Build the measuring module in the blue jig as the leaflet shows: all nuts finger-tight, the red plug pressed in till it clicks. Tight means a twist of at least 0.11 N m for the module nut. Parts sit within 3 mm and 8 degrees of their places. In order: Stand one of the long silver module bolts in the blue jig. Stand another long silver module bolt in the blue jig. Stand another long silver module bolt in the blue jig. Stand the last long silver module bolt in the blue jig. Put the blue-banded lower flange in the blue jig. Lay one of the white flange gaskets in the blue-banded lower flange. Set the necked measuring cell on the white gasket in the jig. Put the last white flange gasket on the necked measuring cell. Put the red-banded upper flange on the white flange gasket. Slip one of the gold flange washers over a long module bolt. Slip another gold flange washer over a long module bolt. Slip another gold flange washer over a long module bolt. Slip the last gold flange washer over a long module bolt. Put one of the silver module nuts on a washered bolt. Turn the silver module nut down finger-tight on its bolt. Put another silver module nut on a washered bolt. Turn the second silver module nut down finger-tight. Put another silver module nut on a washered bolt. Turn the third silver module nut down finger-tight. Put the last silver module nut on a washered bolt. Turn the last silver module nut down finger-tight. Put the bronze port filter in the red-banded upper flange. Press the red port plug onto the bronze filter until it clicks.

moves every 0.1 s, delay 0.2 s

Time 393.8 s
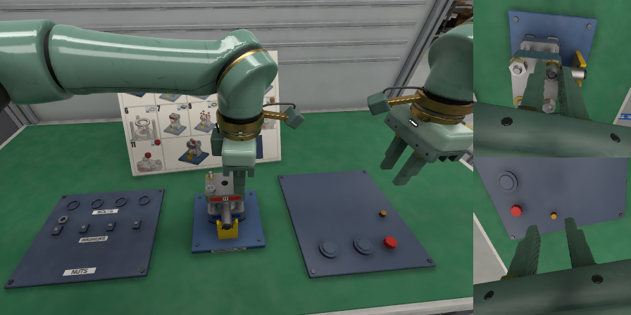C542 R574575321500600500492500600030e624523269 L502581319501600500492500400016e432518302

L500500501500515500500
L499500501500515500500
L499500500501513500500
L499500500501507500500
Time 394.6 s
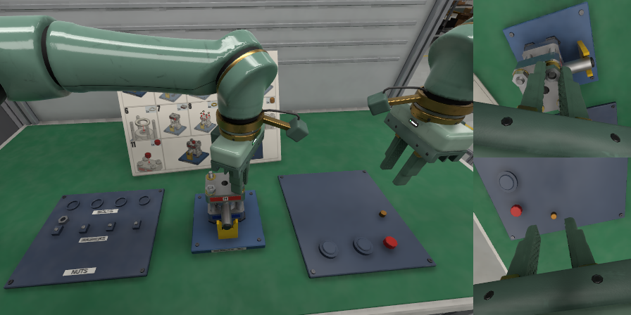C542 R574575321500600500492500600030e624523269 L502581319501600500458501409016e432517301

L499500500500526500500
L499500500500530500500
L499500500500531500500
L499500500501532500500
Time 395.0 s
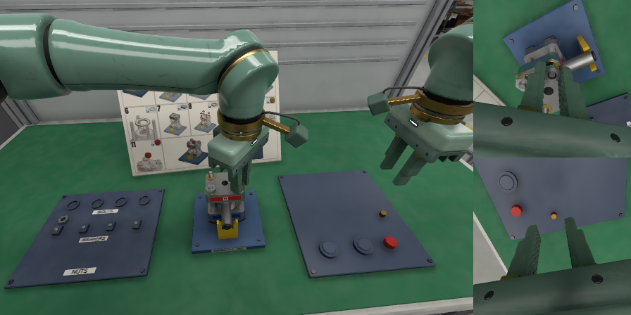C542 R574575321500600500492500600030e624523269 L502581319501600500439500421016e432517301

L499500500501531500500
L499500501500531500500
L499500501500531500500
L499500500500531500500
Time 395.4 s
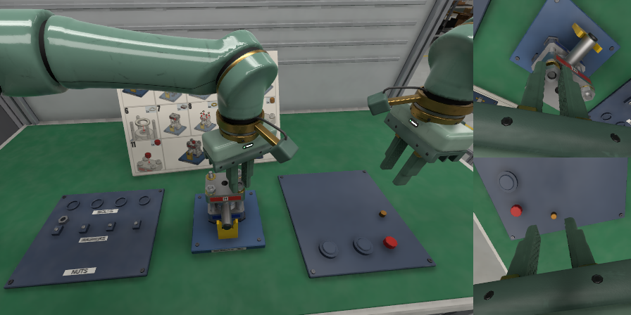C542 R574575321500600500492500600030e624523269 L501581319501600500410501457016e432515301

L499500500501531500500
L499500500501531501500
L499500500500526501500
L499500501500515500500
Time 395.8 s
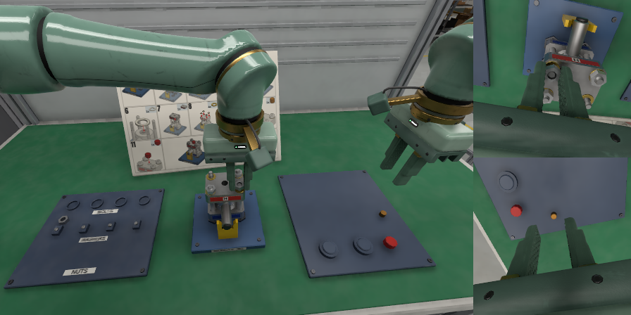C542 R574575321500600500492500600030e624523269 L501581319502600499400502502016e432514300

hold
hold
L500500500500500500515
L500500500500500500510
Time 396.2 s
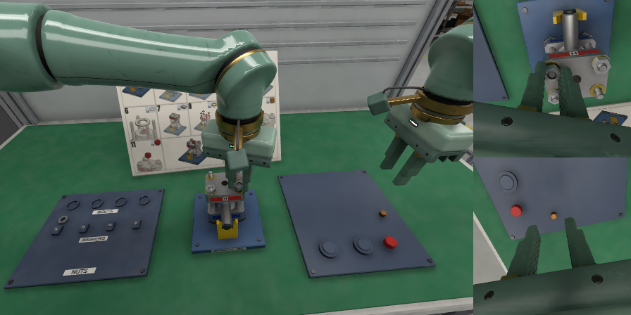C542 R574575321500600500492500600030e624523269 L501581320501600499404502527016e432514300

hold
L500499499
hold
hold
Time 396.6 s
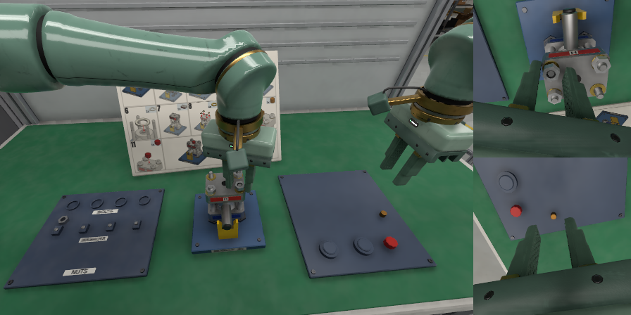C542 R574575321500600500492500600030e624523269 L501581320501600499404502527026e433514300

hold
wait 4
L500500500500495500500
L500500500500483500500
L500499499500473500500
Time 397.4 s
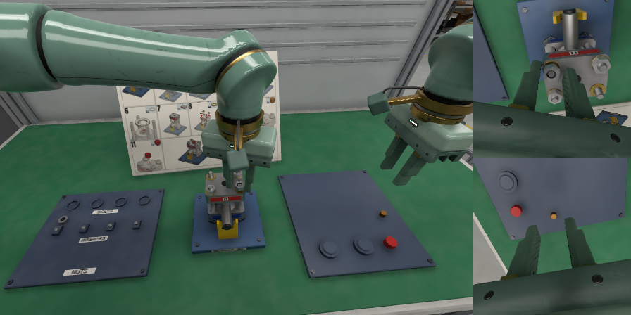C542 R574575321500600500492500600030e624523269 L501581320501600499403502526026e433514300

L500499499500470500500
L500499499500469500500
L500500500500469500500
L499500500500469500500
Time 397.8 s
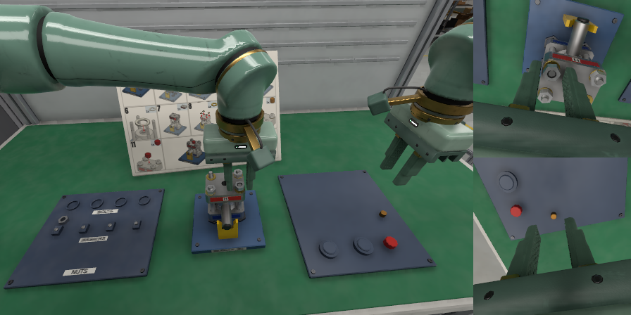C542 R574575321500600500492500600030e624523269 L501581319502600500401501488026e432514300

L499500500500469500500
L500500499500469500500
L500499499500469500500
L500499499500469500500
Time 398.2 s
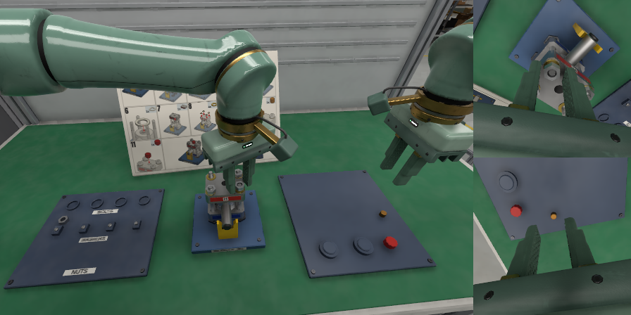C542 R574575321500600500492500600030e624523269 L501581319501600500417501444026e432515300

L500500499500469500500
L500500500500470500500
L500499500500470500500
L500499500500469500500
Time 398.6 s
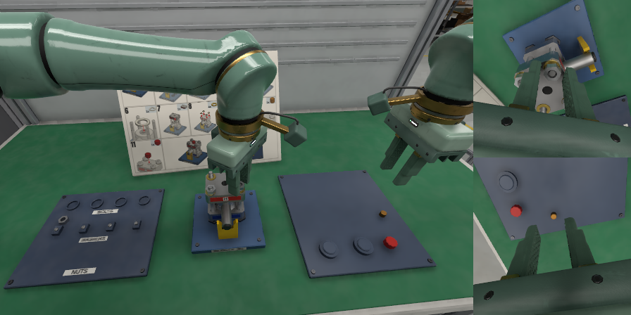C542 R574575321500600500492500600030e624523269 L501581319501600500451501413026e432516301

L500500499500469500500
L500500499500469500500
L500499499500469501500
L500499499500469501500
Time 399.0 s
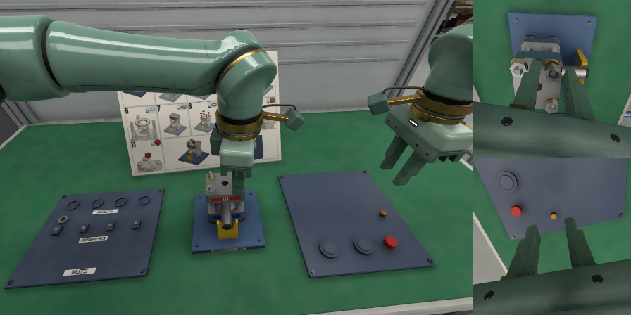C542 R574575321500600500492500600030e624523269 L502581319501600501495501400026e432517301

L500500499501469500500
L500500500501469500500
L499499500500469500500
L499499499500469500500
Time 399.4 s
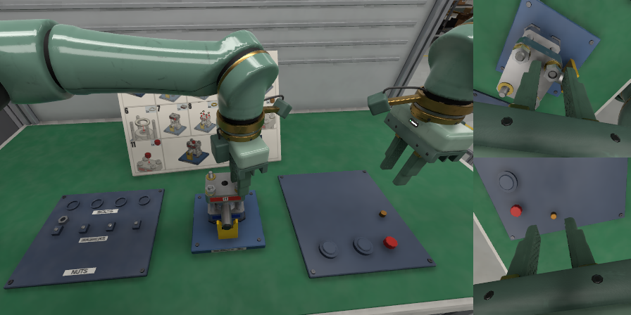C542 R574575321500600500492500600030e624523269 L502581319500600501541501409026e432518301

L500500499500469500500
L500500499500470500500
L500500499500470500500
L500499499500469500500
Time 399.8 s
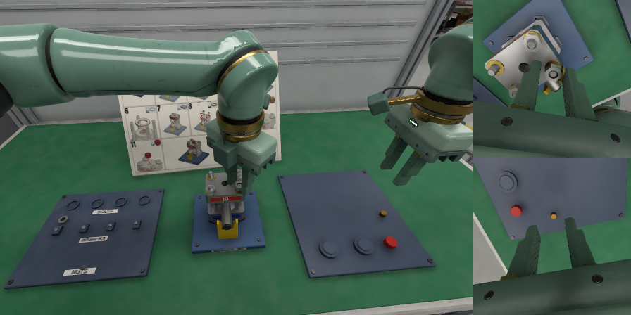C542 R574575321500600500492500600030e624523269 L502581319499600501577501437026e432520302

L500499500500474500500
L500499500500486500500
hold
L499500499
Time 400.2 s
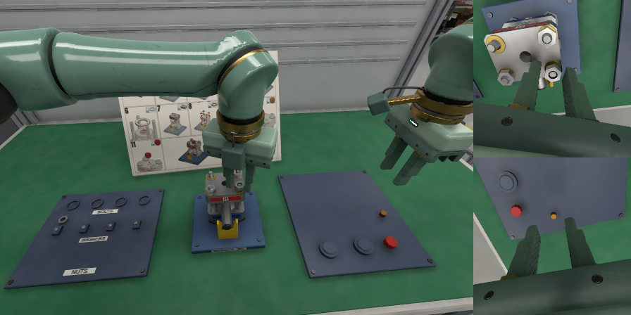C542 R574575321500600500492500600030e624523269 L502581319499600500596501472026e432521302

L499500499500500500500
hold
hold
hold
L500499500500500500495
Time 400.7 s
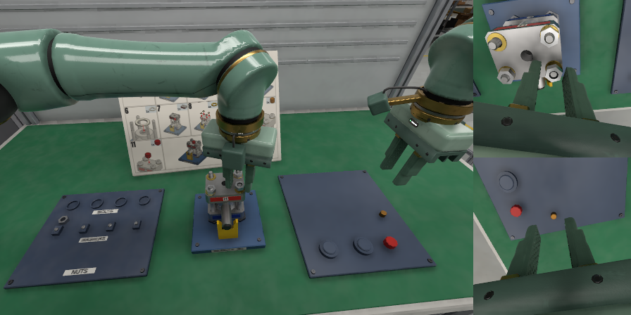C542 R574575321500600500492500600030e624523269 L502581319499600500596501473026e431521302

hold
L500500499500500500495
hold
L500500499500500500495
